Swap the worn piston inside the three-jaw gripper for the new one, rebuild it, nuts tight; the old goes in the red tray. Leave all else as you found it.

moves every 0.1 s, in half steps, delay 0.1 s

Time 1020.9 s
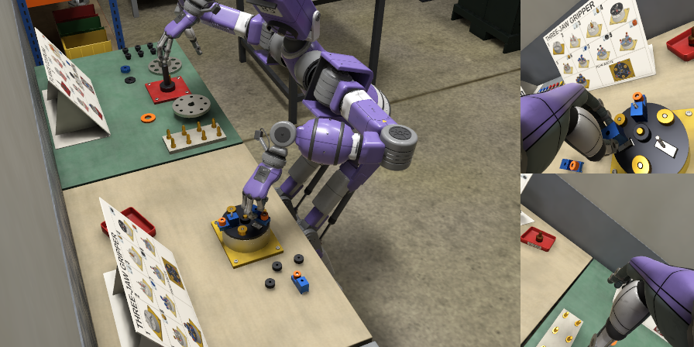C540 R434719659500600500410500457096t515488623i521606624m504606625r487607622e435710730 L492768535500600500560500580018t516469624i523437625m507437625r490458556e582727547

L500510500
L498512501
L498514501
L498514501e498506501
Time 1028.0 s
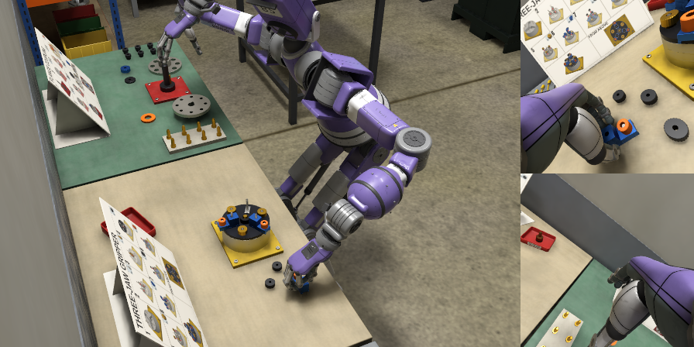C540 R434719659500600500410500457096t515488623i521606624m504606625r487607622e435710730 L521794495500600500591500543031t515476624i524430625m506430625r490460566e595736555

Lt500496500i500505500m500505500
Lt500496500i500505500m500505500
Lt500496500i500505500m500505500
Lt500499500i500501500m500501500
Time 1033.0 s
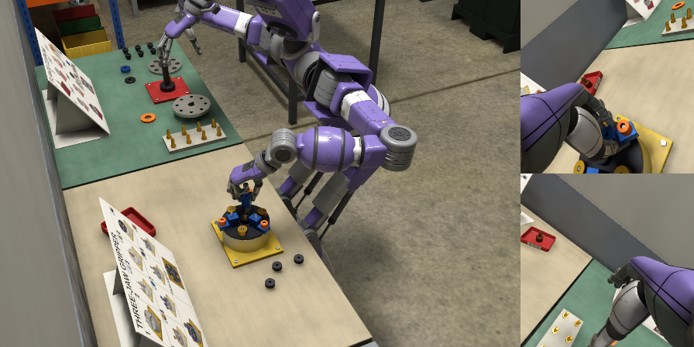C540 R434719659500600500410500457096t515488623i521606624m504606625r487607622e435710730 L485771551499600500599501485017t514470624i524438625m506438625r489457556e583727547

L500512500t503476492
L501512502
L501512502
L500510500
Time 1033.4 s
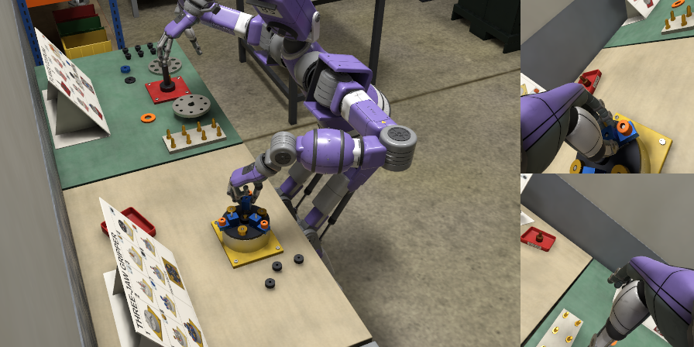C540 R434719659500600500410500457096t515488623i521606624m504606625r487607622e435710730 L485773551499600500599500485018t514471624i524439625m506438625r489457556e583727547

L500512500
L500512500
L500510500
L500510500t504475491
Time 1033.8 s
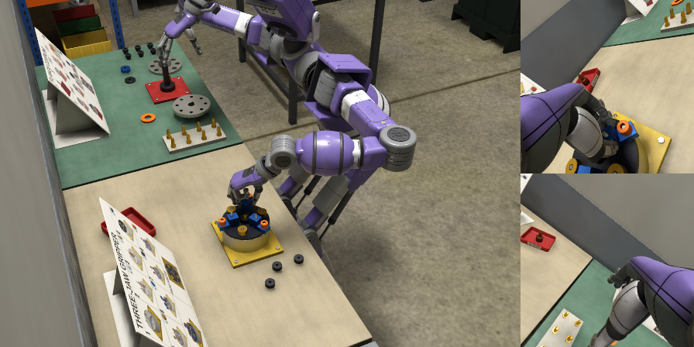C540 R434719659500600500410500457096t515488623i521606624m504606625r487607622e435710730 L485775551499600500599501485018t514471624i524439625m506438625r489457556e583727547

L500512500
L500498500
hold
L500500500
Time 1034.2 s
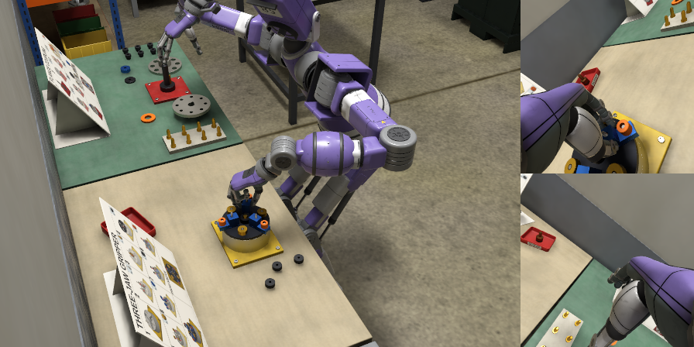C540 R434719659500600500410500457096t515488623i521606624m504606625r487607622e435710730 L485776551499600500599501485017t514471624i524439625m506438625r489457556e583727547

hold
hold
hold
L501502502500496500500
L501506502500496497500
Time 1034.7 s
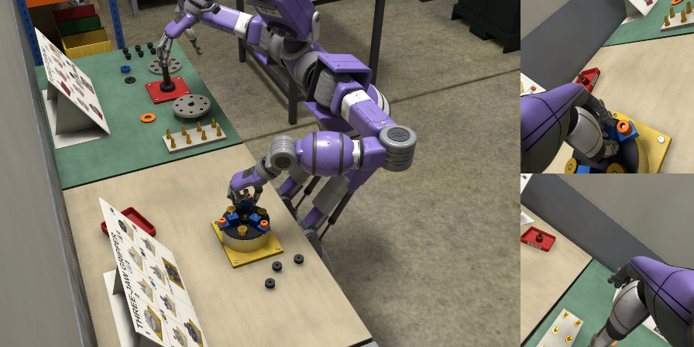C540 R434719659500600500410500457096t515488623i521606624m504606625r487607622e435710730 L485776551499600500599501485017t515471624i524439625m506438625r489457556e583727547

L501508502500504497500
L498506501500512500500
L500504500501506502500
L500504500500498500500
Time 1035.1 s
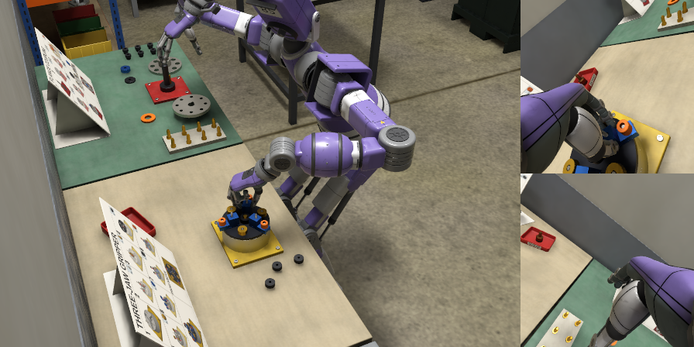C540 R434719659500600500410500457096t515488623i521606624m504606625r487607622e435710730 L485777551500600500598500482017t515471624i524439625m506438625r489457556e582727547

hold
hold
L501504502500498500500
hold
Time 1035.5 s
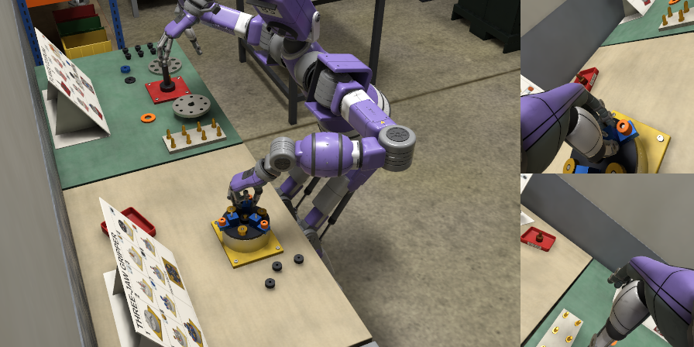C540 R434719659500600500410500457096t515488623i521606624m504606625r487607622e435710730 L485777551500600500599500484017t515471624i524439625m506438625r489457556e582727547

hold
L500500500
hold
hold
hold
L500500500
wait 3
Lt504476492m500510496
L500502500t502488497i499506498m500505498
Lt499500500i500499500m499500500
